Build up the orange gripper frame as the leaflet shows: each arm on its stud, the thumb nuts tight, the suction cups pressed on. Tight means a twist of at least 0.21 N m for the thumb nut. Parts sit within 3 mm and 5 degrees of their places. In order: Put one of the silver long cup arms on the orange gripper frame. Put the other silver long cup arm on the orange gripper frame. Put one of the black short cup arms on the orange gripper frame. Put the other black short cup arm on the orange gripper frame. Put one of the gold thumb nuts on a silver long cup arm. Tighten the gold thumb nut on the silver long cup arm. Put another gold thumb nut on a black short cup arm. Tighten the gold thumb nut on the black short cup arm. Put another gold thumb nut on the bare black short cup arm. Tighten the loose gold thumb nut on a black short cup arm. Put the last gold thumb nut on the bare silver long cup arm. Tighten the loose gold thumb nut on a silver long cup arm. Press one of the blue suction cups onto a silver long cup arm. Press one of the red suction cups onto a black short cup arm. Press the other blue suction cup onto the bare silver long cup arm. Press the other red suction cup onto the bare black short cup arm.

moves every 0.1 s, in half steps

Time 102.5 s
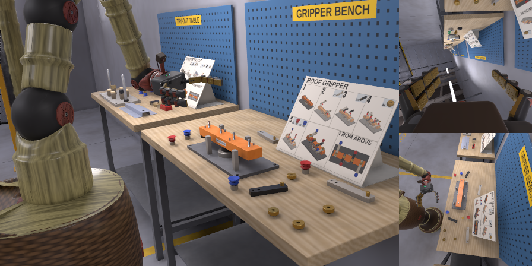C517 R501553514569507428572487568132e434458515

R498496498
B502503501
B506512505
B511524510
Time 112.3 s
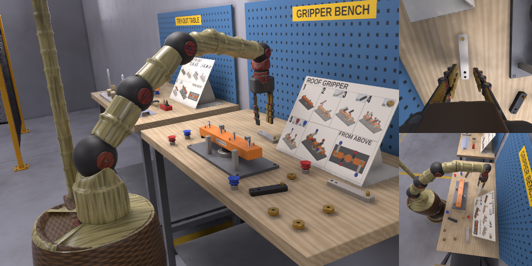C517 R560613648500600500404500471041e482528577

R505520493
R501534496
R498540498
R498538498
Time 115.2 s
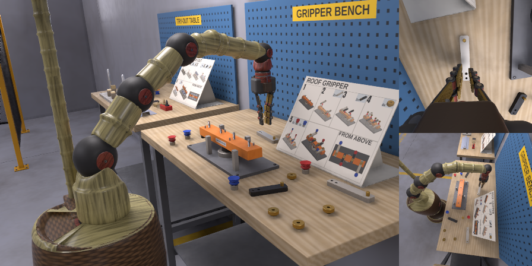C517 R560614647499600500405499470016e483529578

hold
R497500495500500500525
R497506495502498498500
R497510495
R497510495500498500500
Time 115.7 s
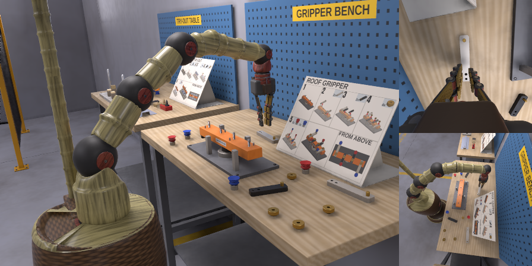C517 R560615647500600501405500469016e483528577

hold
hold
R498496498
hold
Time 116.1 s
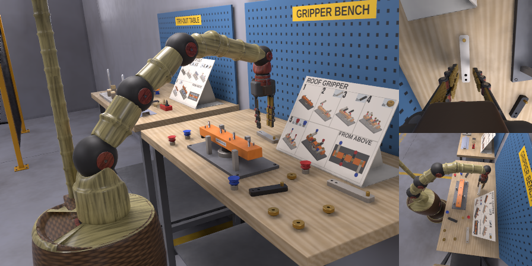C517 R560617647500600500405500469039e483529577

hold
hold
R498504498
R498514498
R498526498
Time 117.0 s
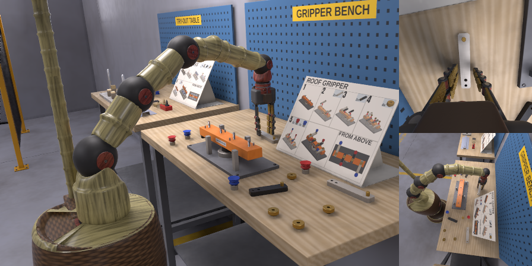C517 R560625647499600500405499469041e484531578

R498508498
hold
hold
R498496498500500500475
hold
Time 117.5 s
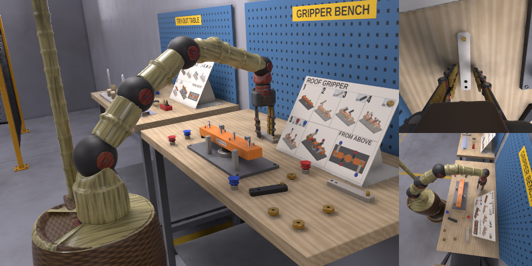C517 R560627647500600500405500469041e484532579

hold
hold
hold
hold
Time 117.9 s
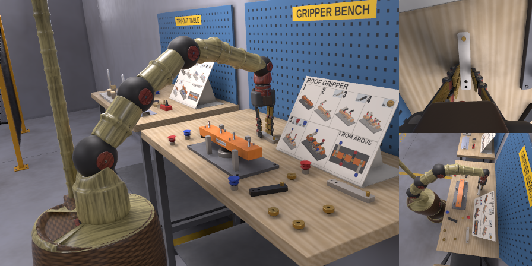C517 R560627647499600500405499469028e484532579

hold
hold
R499494496
R499490496
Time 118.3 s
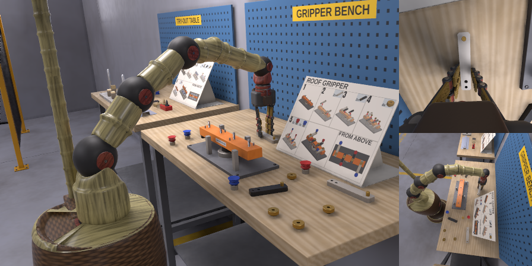C517 R560627647499600500405499469028e484532579

R499482496
R498468498
R498456498
R498446498
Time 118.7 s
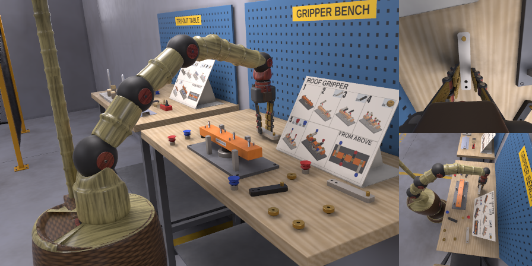C517 R560622647500600500405500469028e484530578

R498448498
R500458498
R498474498
R498486498
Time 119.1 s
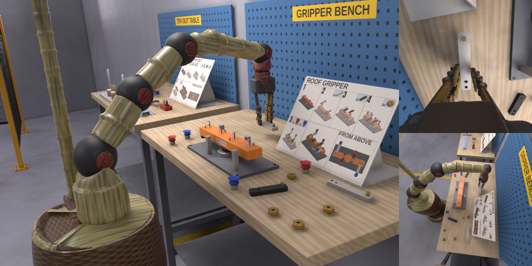C517 R560614647500600500405500469028e483528577

hold
hold
hold
R489486492500492500500
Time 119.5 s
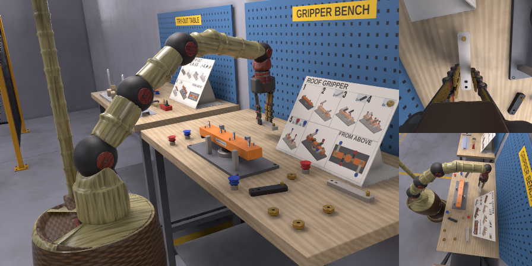C517 R560613647499600500405499468028e483528577

R473472489500480500500
R448454483502458500500
R425444477500434500500
R412442470500416500500
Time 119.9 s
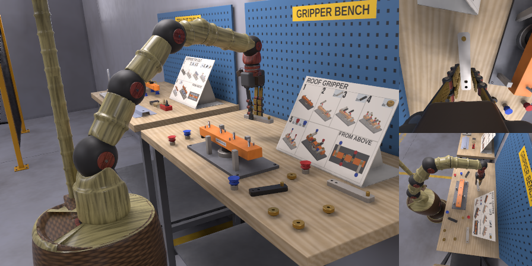C517 R550606644500600501419500441028e474517572

R406450469500404502500
R407458472498400502500
R407466472498402502500
R407474472498406502500
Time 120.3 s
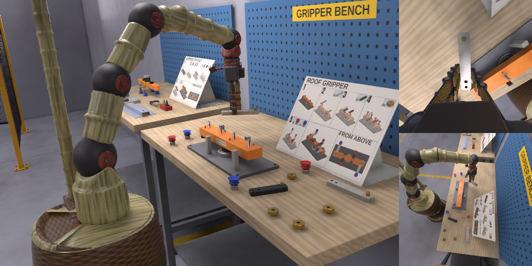C517 R529597638500600501480501402028e459504563

R408480470500412502500
R417488473500428502500
R433494478500446502500
R454502486498466502500
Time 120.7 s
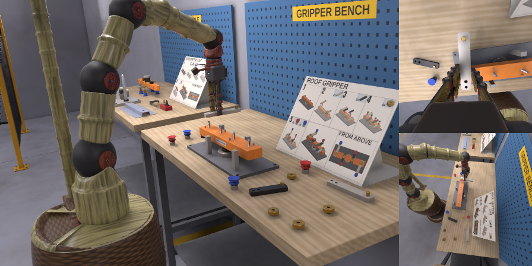C517 R510595633500600501538501407028e448496555

R473504491500482502500
R489500496500492502500
R497496495
hold
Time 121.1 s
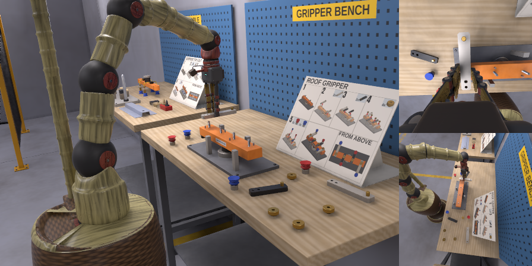C517 R508596632498600500543501410028e446496554

hold
R498494498
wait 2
R500494500
hold
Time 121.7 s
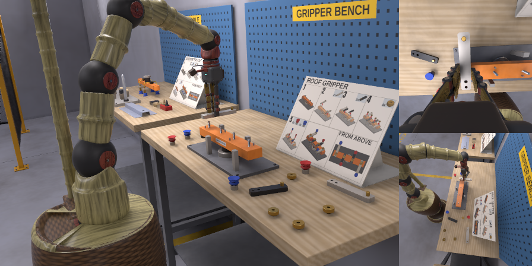C517 R508596632499600500543501410028e446496554

hold
hold
R499500496
R499506496
R499514496500498498500
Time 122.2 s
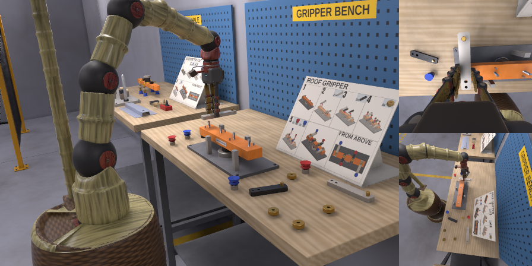C517 R508597632499600500543501410028e446496555

R497520495
R496524497
R498522498
R498522498
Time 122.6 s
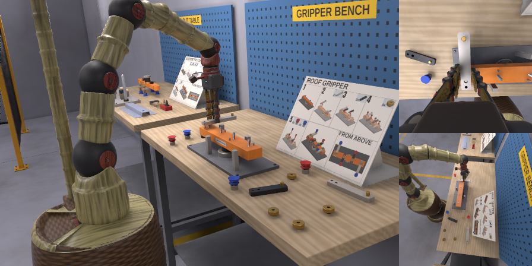C517 R508604632499600500543500410028e447497556

R498516498
R499510496
R499506496
hold
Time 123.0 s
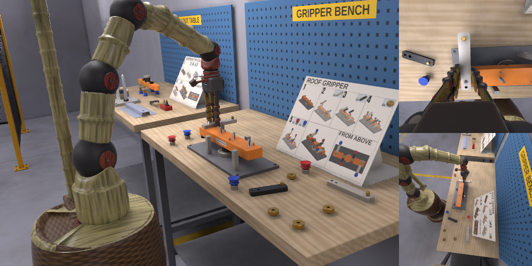C517 R508606632499600500543500410028e447497556

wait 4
R499498496
hold
hold
R499498496500500500513
hold
hold
hold
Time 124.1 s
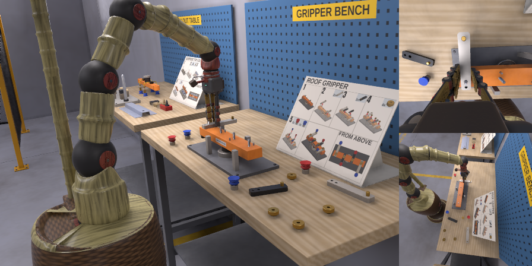C517 R508606632500600500543501410029e447497556

hold
hold
hold
hold
R498488498
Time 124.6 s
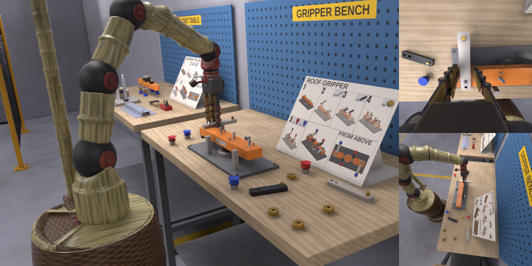C517 R508607632499600500543500410041e447497556

R498472498
R511458482502498498500
R533452449505492495500
R555458420510486490500
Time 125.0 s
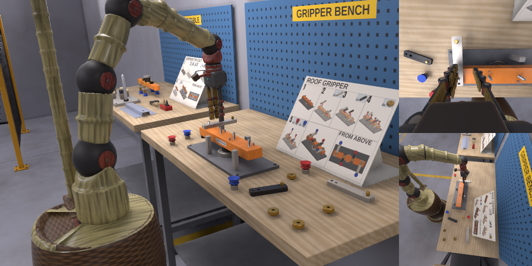C517 R511600628501600502546501411041e446495551

R568472404515482482500
R572484399517478474500
R573490397514476466500
R573492397509474461500
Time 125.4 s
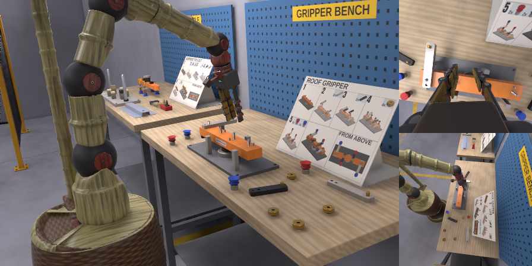C517 R529596604521596517562501421041e438490535

R573496395503472462500
R575498395494470466500
R575502395486468473500
R575502395479466480500
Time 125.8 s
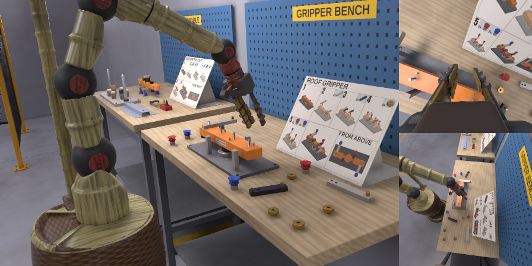C517 R545596581537591520577483438041e434489527

R574504393474466483500
R572508393472466485500
R572510393472466487500
R574510393471464489500
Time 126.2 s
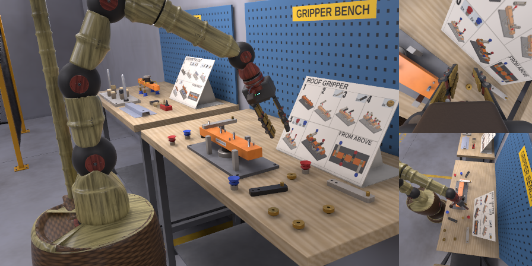C517 R561598558541590513587465466041e441490525

R573512395471464489500
R573514395471464493500
R571516395470464499500
R571518395470464507500
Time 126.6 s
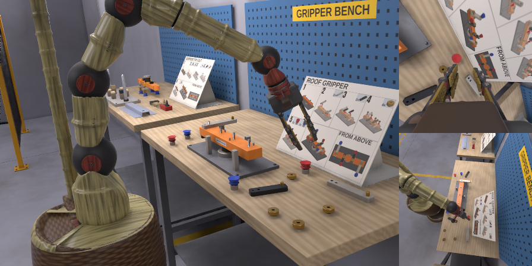C517 R577601536540591506592460499041e453493522

R569522396475464518500
R569524398479466529500
R566528400482466533500
R563532405488468534500
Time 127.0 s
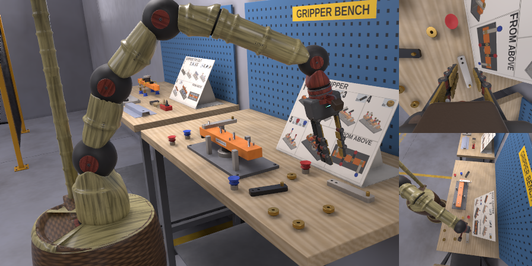C517 R592607514518598501594482529041e476504517

R559534409493472531500
R553534418496476526500
R542532434499480516500
R530526455499486508500
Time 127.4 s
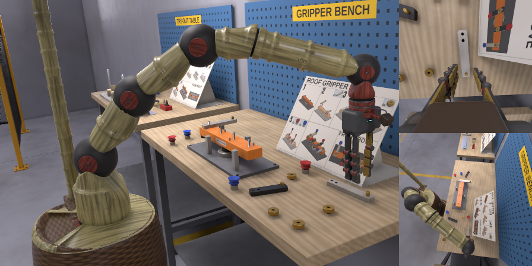C517 R603615497501600502589499545041e499522508

R517518471498492502500
R509510485498496500500
R503502494
hold
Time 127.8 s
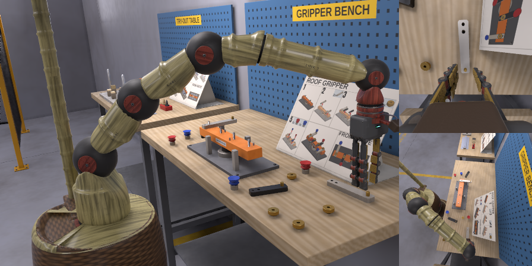C517 R605617494500600501588500547041e503527506

hold
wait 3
R497496506
hold
hold
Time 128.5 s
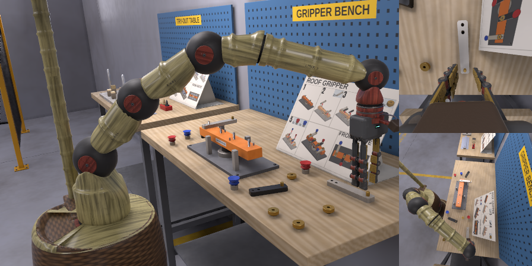C517 R605617495500600501588500547041e503527507

hold
R496504501
R493512503
R493524503
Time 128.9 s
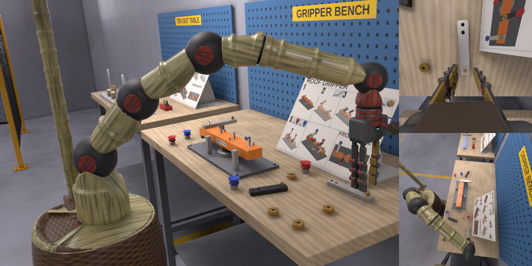C517 R605619495500600501588499547041e503527507

R493530503
R496530501
R498522502
R498514502
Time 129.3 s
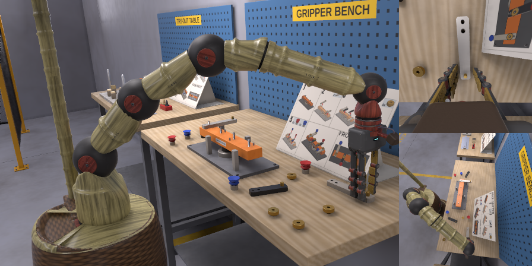C517 R605626495500600501588500547041e504528506

R496508501
hold
hold
hold
R498496500500500500475
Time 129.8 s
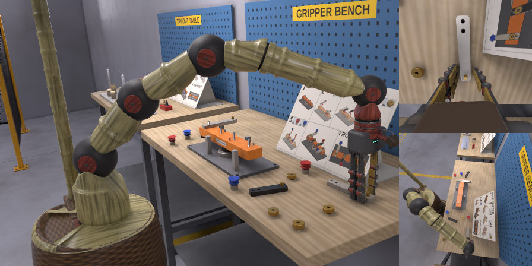C517 R604627495500600501588500547041e504529506

hold
hold
hold
hold
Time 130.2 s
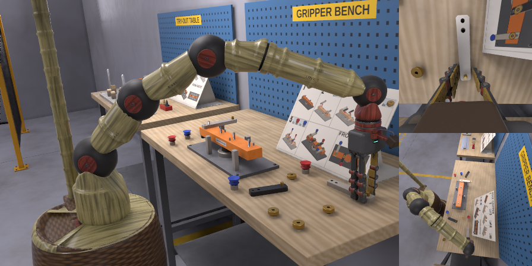C517 R604627495500600501588500547033e504529506

hold
hold
hold
hold
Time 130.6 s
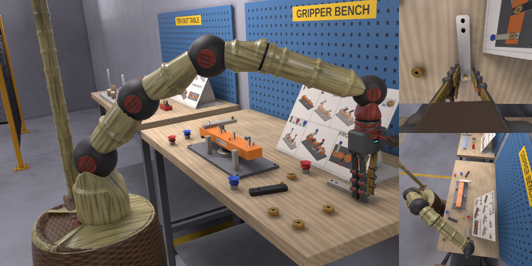C517 R604627495500600501588500547027e504529506

hold
R498492502
R498488502
R496476501
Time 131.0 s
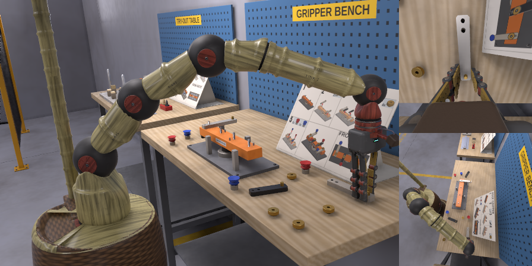C517 R605626495500600501588500547027e504529507

R496462501
R498450502
R498446502
R498452500
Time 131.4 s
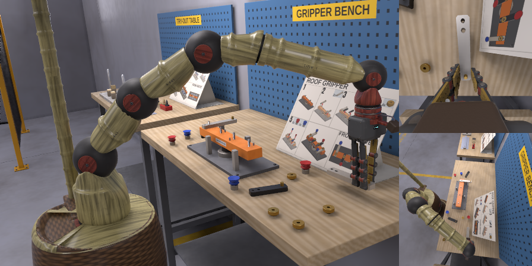C517 R604618495500600501588499547027e502526507

R498464500
R498480500
R498490502
R496494501
hold
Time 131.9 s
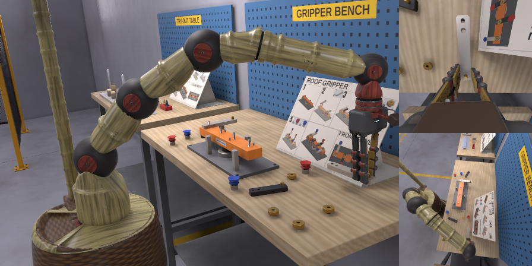C517 R604613495500600501588500547027e502525507

hold
hold
R484490509500504500500
R466482520500512500500
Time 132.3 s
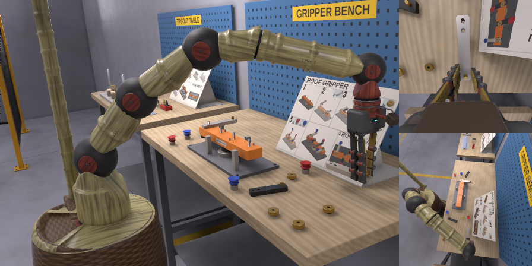C517 R603613496500600501589500545027e501524507

R439470538500524500500
R414462550500536502500
R400458560502548502500
R394460563502556502500
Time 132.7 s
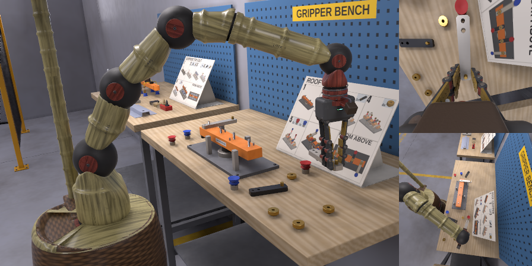C517 R584606507501600500599499516027e485510512

R391464564502562502500
R391466566502566502500
R391466566501568504500
R391468566501570504500
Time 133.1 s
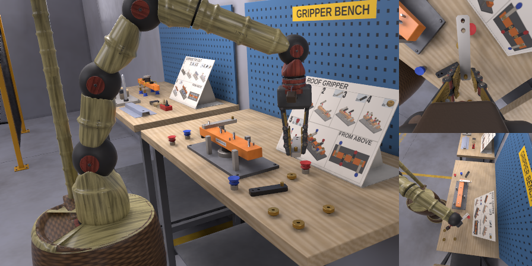C517 R560599522501600500594499467027e464497518

R391470566502568502500
R389474566502566502500
R389476568502562502500
R389480568504558503500
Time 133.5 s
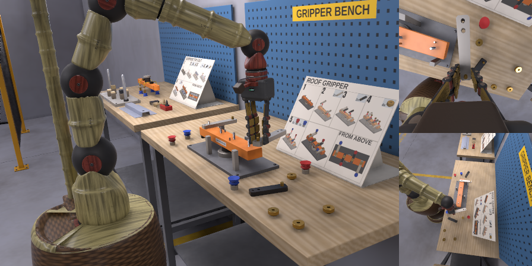C517 R536595536501600500568499426027e442490521

R393486565504548503500
R400494560502538502500
R416500550502528502500
R432504539502518502500
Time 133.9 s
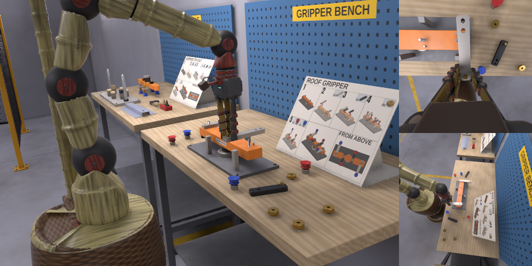C517 R516595548501600500546499411027e425487520

R455506527504510503500
R473506516502506502500
R489502506
hold
